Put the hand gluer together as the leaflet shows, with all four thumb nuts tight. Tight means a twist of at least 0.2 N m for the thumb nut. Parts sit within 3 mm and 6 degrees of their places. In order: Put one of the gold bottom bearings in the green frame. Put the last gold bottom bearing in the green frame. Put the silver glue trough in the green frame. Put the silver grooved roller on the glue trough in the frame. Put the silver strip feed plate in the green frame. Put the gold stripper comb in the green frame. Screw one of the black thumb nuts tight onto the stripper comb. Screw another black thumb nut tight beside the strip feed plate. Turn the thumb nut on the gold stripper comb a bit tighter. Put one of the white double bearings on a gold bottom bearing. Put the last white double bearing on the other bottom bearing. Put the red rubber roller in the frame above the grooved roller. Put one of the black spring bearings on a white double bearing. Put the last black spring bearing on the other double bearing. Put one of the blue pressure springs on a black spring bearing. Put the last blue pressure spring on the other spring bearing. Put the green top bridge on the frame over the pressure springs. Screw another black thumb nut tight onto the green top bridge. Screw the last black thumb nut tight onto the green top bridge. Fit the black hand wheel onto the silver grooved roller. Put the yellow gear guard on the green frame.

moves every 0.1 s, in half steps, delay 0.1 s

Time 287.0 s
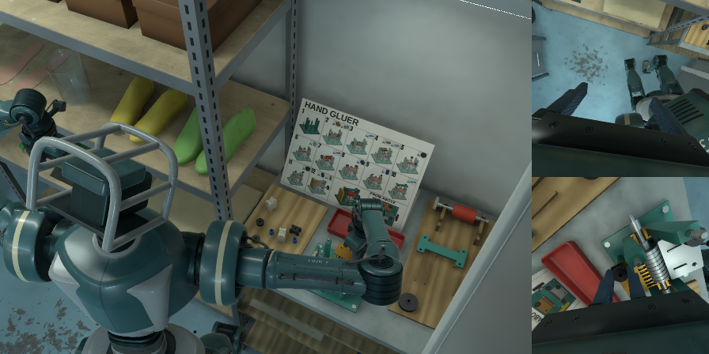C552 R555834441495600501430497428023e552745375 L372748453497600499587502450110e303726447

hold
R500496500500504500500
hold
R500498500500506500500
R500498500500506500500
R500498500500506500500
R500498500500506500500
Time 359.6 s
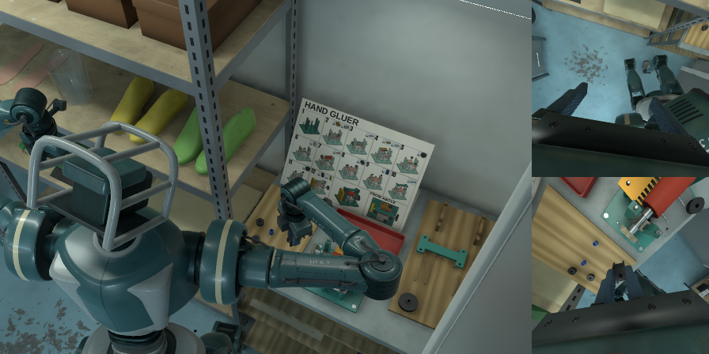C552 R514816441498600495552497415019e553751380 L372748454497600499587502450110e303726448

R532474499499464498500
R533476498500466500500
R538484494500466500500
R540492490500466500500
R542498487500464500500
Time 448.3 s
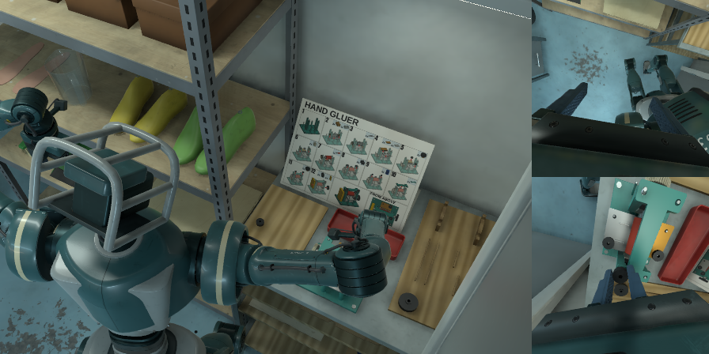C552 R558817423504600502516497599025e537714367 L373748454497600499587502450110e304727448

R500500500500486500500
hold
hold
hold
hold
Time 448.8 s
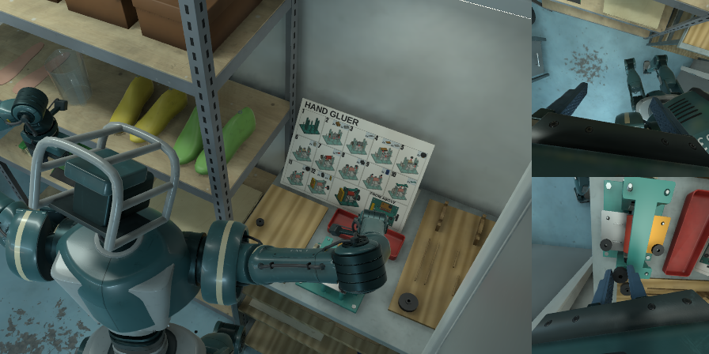C552 R558817423504600502514497599025e537714366 L373748454497600499587502450110e304727448

R501500502500512500500
R501500502500522500500
R501500502500528500500
R500500500500528500500
R500502500500520500500
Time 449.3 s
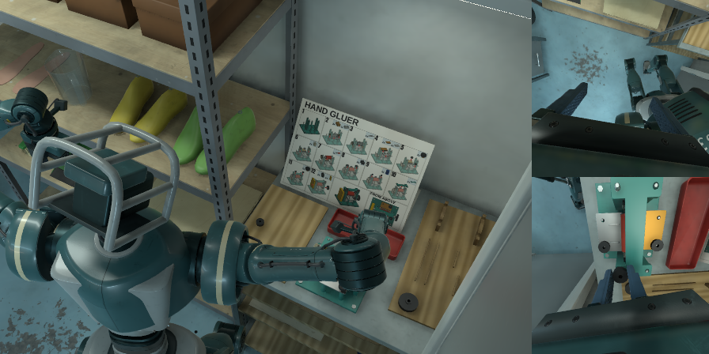C552 R558817423504600502532497595025e537713367 L373748454497600499587502450110e304727448

R500502500500512500500
R500502500500510500500
R500502500500510500500
R500502500500510500500
R500502500500510500500
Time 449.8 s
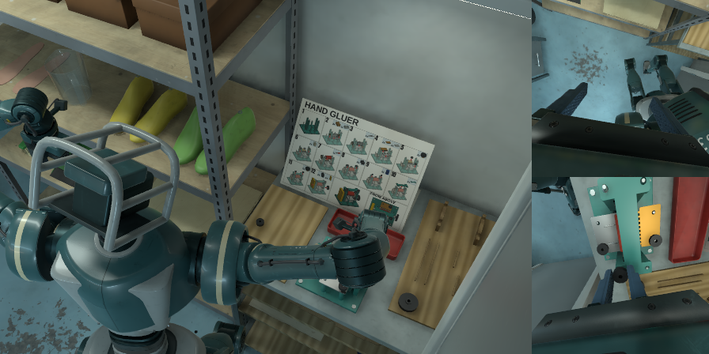C552 R558817422504600501541497591025e537712368 L373748454497600499587502450110e304727448

R500502500500510500500
R500500500500510500500
R500500500500510500500
R500500500500510500500
R500500500500510500500
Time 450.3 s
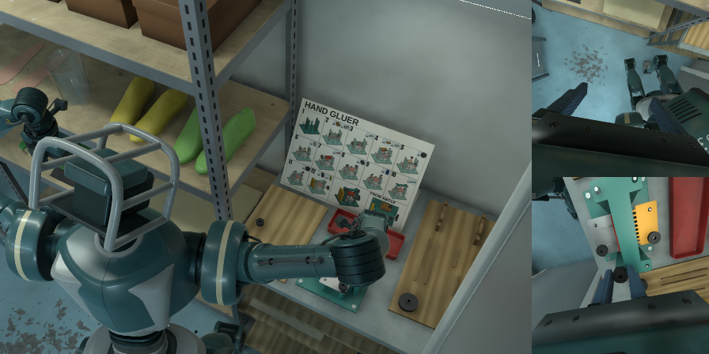C552 R558817422504600501548497588025e536711369 L373748454497600499587502450110e304727448

R500500500500512500500
R500500500500518500500
R500500500500524500500
R500500500500528500500
R500500500500528500500e500498503
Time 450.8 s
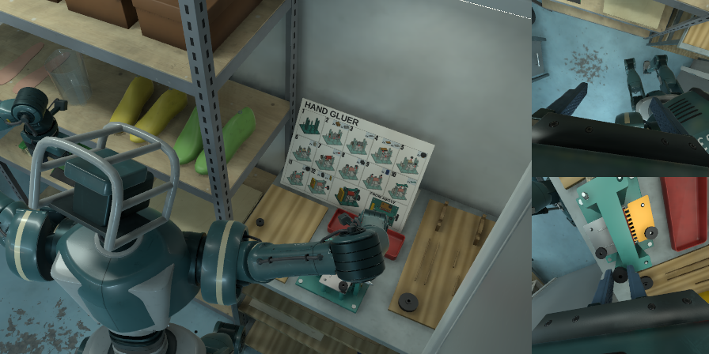C552 R559817422504600500563497578025e536710370 L373748454497600499587502450110e304727448

R500500500500528500500
R500500500500528500500
R500500500500528500500
R499502498500528500500
R499502498500520500500
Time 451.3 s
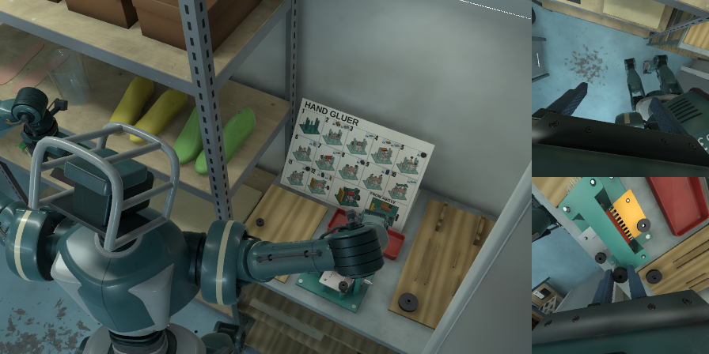C552 R559817421504600499580497560025e536709372 L373748454497600499587502450110e304727448

R499502498500514500500
R499502498500510500500
R499502498500510500500
R499502498500510500500
R499502498500510500500
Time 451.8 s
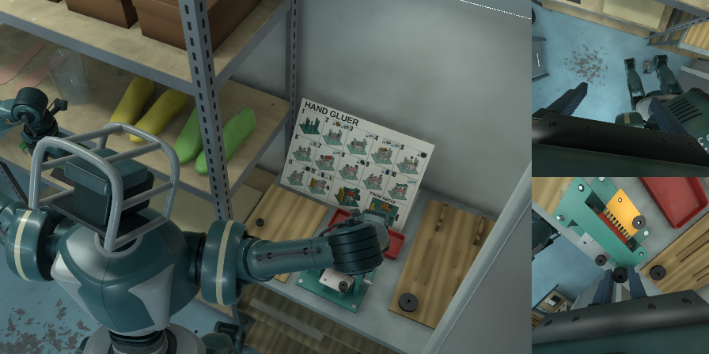C552 R559817421504600499586497551025e535708373 L373748454497600499587502450110e304727448

R499500498500510500500
R499500498500510500500
R499500498500510500500
R499500498500512500500
R499500498500512500500
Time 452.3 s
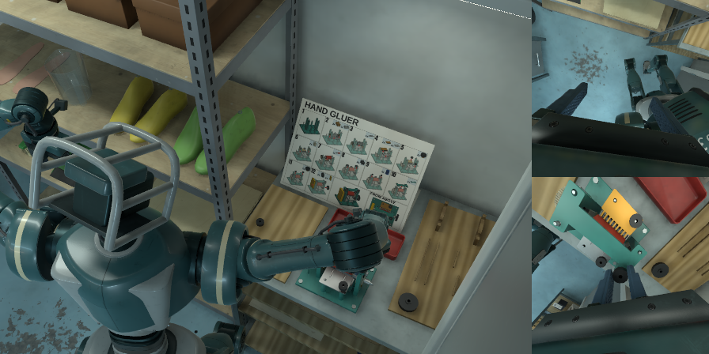C552 R559817420504600498590497544025e535708373 L373748454497600499587502450110e304727448

R499500498500512500500
R499500498500516500500
R499500498500522500500
R499500498500516500500
hold
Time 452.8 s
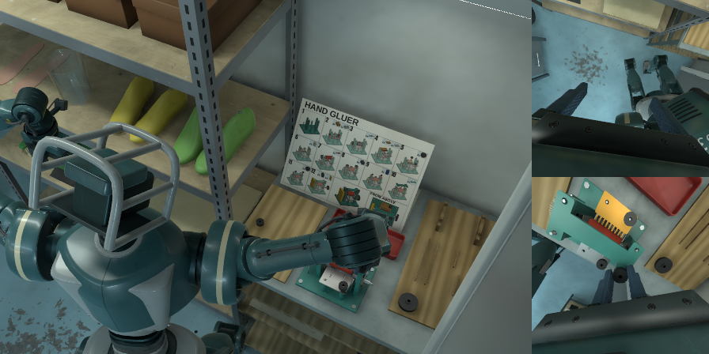C552 R559817420504600498595497532025e535707375 L373748454497600499587502450110e304727448

hold
R499500498500508500500
R499500498500514500500
R499500498499518498500e500498503
R499500498497518500500
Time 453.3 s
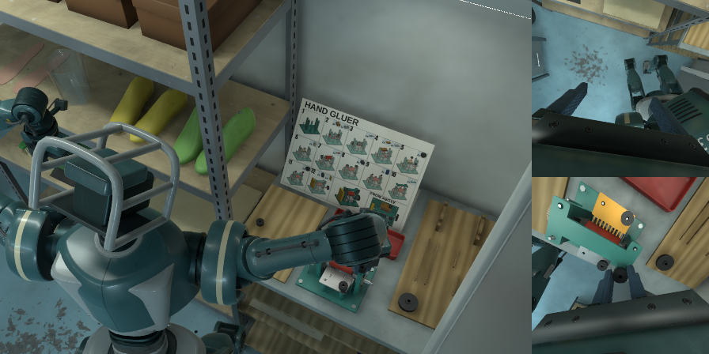C552 R559817420504600497597497524025e534706375 L373748454497600499587502450110e304727448

R499500498500516500500
R499500498500516500500
R499500498500516500500
R499500498498516501500
hold
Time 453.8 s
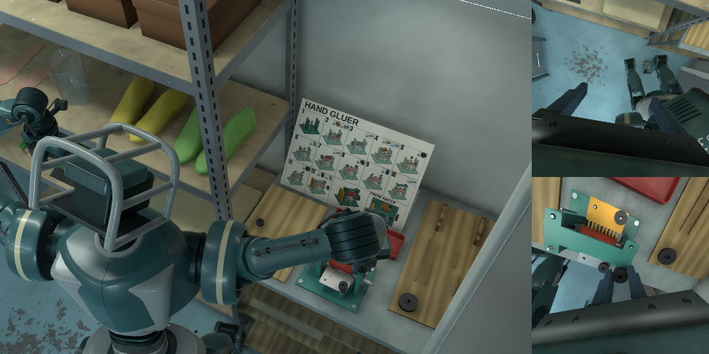C552 R559817419503600497599497510025e534705376 L373748454497600499587502450110e304727448

R499500498500506500500
hold
hold
hold
hold
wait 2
